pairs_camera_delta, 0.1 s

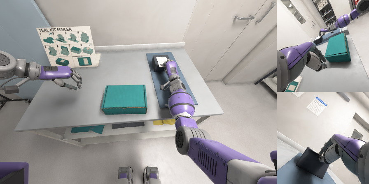R 187 -186 706, -8 -38 92, -5 -92 -39, 5, tips 15 36 124, 21 55 126, 4 56 125, -13 55 122. L -293 -25 475, 15 50 85, -85 51 -15, 4, tips 15 -38 124, 21 -56 125, 4 -56 125, -12 -57 121. Base. Head 0 54. Camera 1373, 0 -58 -81

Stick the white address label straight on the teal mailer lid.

R: grip=-5 thumb thumb_x=+0 thumb_y=+4 thumb_z=+0 index index_x=+0 index_y=-2 index_z=+0 middle middle_x=+0 middle_y=-4 middle_z=+0 ring ring_x=+0 ring_y=-4 ring_z=+0 | L: grip=-1 thumb thumb_x=+0 thumb_y=+0 thumb_z=+0 middle middle_x=+0 middle_y=+0 middle_z=+1 | base forward=+0 left=+0 turn_left=+0.0 | head pan=+0.1 tilt=+0.0
